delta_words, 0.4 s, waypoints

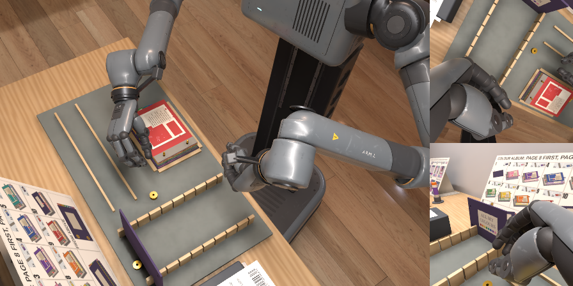R -103 964 601, 48 73 -49, -47 -27 -84, 14, tips 17 32 124, 25 62 125, 6 62 124, -13 40 66. L 86 834 537, -30 36 88, 5 -92 39, 5, tips 17 -36 124, 24 -58 124, 6 -58 124, -14 -58 121. Camera 1091, 5 83 56, 100 -6 0

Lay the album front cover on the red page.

R left 39 up 12 near 63 tipnear 8 cw 20 tipright 18 open 2t500499500i500501500m500500500r500500500 L right 0t501499500i500501500m500500500r500500500
